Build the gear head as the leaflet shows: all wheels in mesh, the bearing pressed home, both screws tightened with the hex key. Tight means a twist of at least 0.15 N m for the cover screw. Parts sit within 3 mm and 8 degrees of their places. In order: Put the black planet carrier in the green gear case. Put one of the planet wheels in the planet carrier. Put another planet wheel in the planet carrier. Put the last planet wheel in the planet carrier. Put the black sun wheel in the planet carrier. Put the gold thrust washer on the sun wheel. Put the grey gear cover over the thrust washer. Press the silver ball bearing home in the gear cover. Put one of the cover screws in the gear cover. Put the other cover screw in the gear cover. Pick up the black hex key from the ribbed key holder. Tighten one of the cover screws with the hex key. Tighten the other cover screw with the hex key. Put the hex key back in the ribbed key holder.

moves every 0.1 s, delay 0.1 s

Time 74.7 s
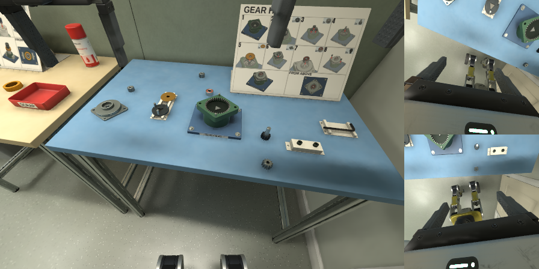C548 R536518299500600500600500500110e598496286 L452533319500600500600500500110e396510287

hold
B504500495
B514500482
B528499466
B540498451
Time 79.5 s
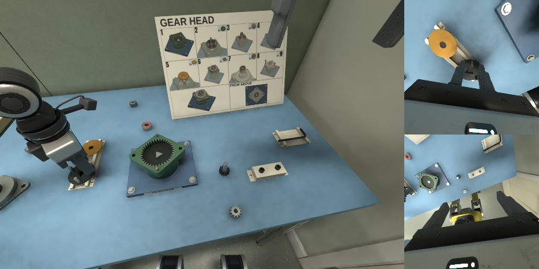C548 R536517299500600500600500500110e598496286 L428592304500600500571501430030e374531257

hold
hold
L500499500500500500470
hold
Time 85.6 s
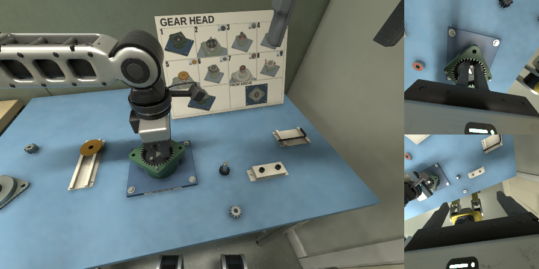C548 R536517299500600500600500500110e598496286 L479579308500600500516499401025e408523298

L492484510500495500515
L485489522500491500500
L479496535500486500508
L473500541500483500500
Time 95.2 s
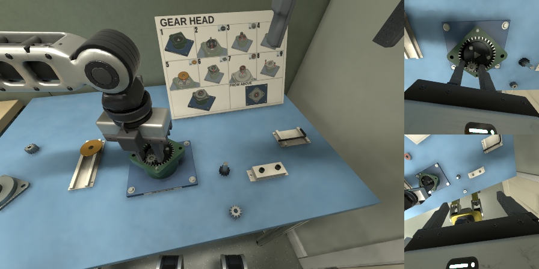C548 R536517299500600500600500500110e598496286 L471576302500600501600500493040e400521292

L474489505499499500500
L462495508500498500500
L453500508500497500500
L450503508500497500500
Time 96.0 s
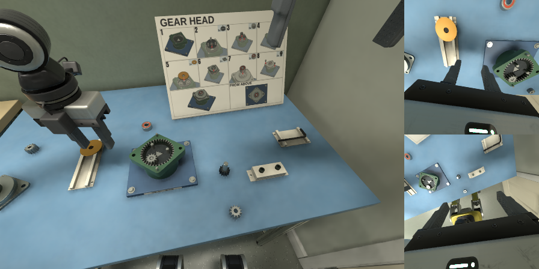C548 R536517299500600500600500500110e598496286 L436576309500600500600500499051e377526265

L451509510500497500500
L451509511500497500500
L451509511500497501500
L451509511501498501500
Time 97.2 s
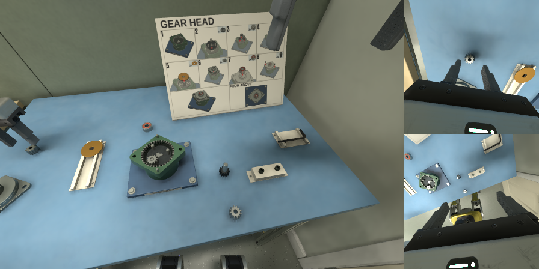C548 R536518299500600500600500500110e598496286 L378590320500600500600500509048e372530249

L501504501
L501502500
hold
hold
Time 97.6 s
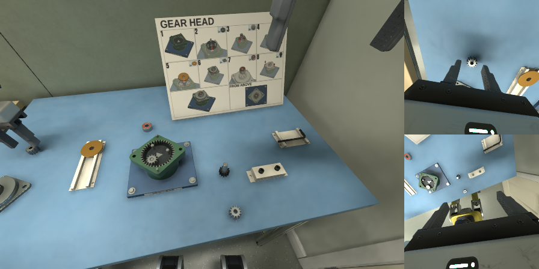C548 R536518299500600500600500500110e598496286 L378591321500600500600500509048e372530249

L501501501500495500500
L501503501500489500500
L501506501500486500500
L501509501500485500500
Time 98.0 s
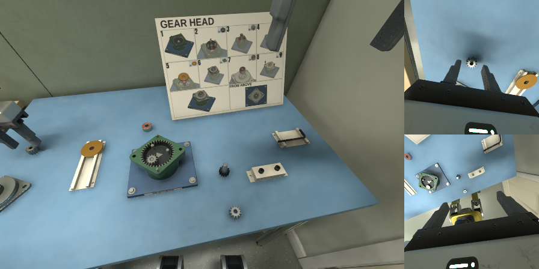C548 R536518299500600500600500500110e598496286 L378592321500600500597500523048e372531250

L501510500500489499500
L500510500
L500507500500499500500
hold
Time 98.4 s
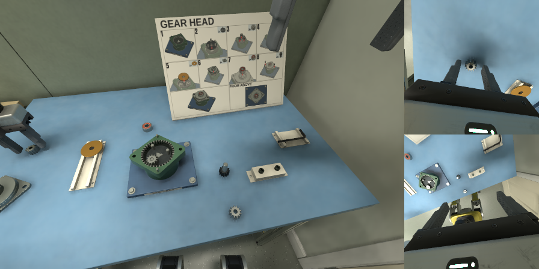C548 R536518299500600500600500500110e598496286 L378596321500600500595500533048e372531250

hold
L500500500500500500460
L500500500500500500460
L500500500500500500460
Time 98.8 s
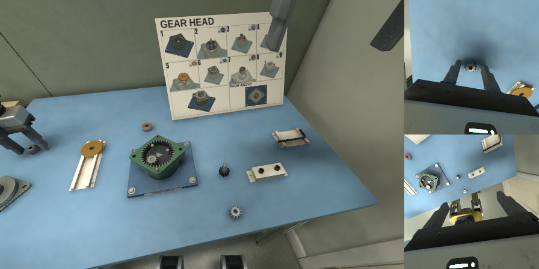C548 R536518299500600500600500500110e598496286 L378596321500600500595500533028e372531250

L500500500500500500490
L500500500500500500490
L500500500500500500490
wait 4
L500496500
L502491500
L508484500
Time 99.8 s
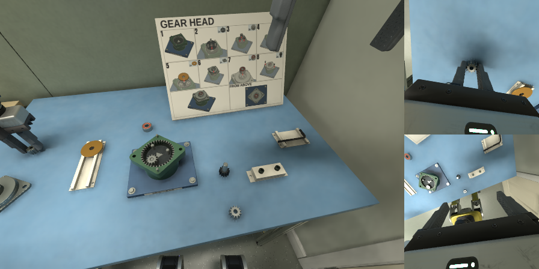C548 R536518299500600500600500500110e598496286 L379595321500600500595500533026e372531250

L515480499
L529481497500499500500
L541485494500498500500
L549488494
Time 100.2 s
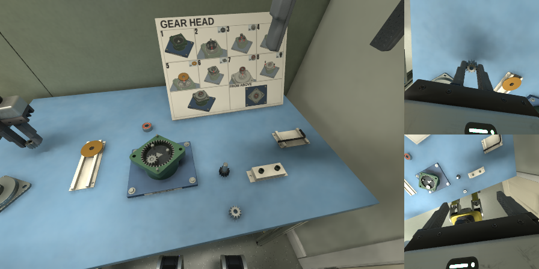C548 R536518299500600500600500500110e598496286 L391587320500600501594500534026e372530250

L553490495499499499500
L555491495499498499500
L554490496500498500500
L553489495500498500500e508496526
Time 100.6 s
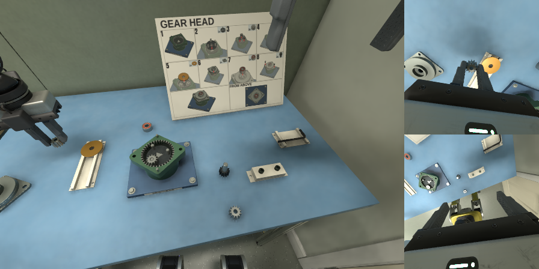C548 R536518299500600500600500500110e598496286 L415582318499600500593500536026e375530258

L552489494e511494528
L552490495500498499500e514496531
L553491496500498499500e518497533
L552490496500498499500e522495535
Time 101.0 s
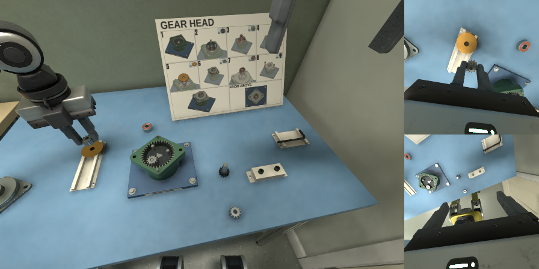C548 R536519299500600500600500500110e598497286 L435579316500600500592500539026e381529272

L551489495500498500500e524494535
L550491495500498500500e528494535
L549494495e531495533
L542499496500499499500e529497527
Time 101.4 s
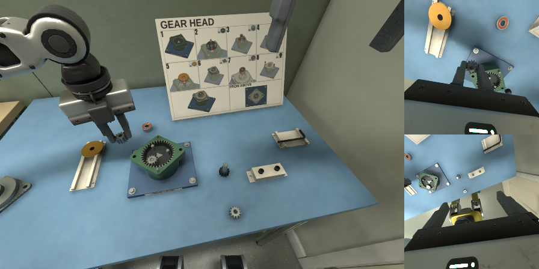C548 R536519299500600500600500500110e598496286 L461574313499600500591500541026e394526288

L533502497500499499500
L520504497
L508505499
L502503500
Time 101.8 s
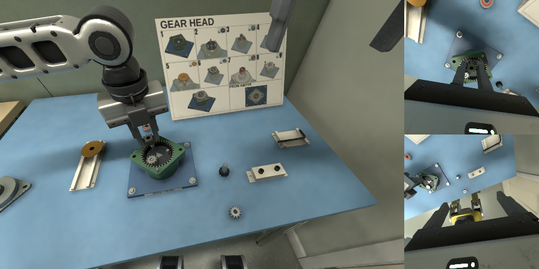C548 R536519299500600500600500500110e598496286 L470575312500600500591500542026e401526293

L500502500
hold
hold
hold
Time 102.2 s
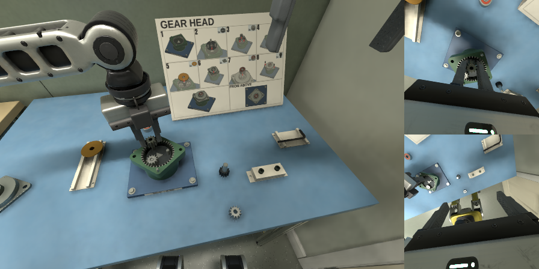C548 R536519299500600500600500500110e598496286 L471576312500600500591500542026e401526293

L500500500
L500502500
L500504500
L500505500
L500505500
L500505501
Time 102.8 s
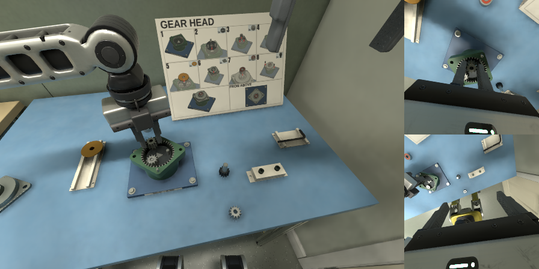C548 R536519299500600500600500500110e598496286 L471578312500600500591500542026e401528293

L500505501
L500505500500499500500
L500505500
L500505500
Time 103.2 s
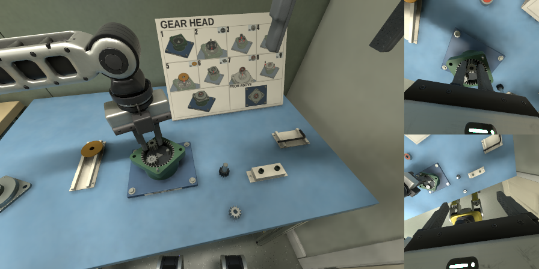C548 R536519299500600500600500500110e598496286 L471580312500600500590500543026e401529293

L500503500
L500501500
hold
hold
L500501500500500500515
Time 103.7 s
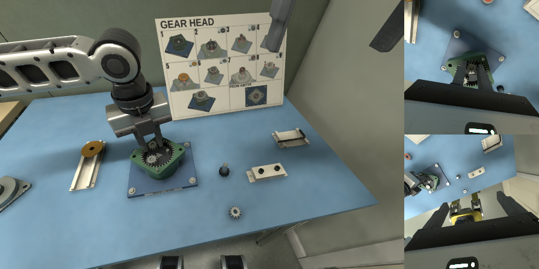C548 R536519299500600500600500500110e598496286 L471581312500600500590500543028e400529293

L500501500500500500507
hold
hold
hold
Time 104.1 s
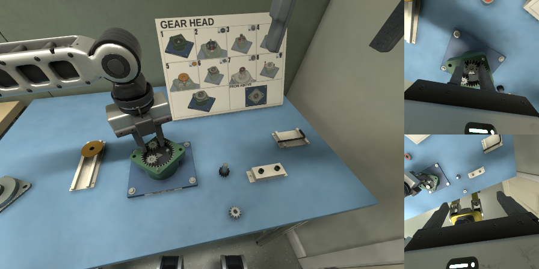C548 R536519299500600500600500500110e598496286 L471581312500600500590500543033e401529293

hold
R498507498500501500460e502498496 L500497500
R496515496500503500460e505496492 L500492499
R493526492500505500460e506494490 L496484499
R490536488500507500471e505498495 L490479498
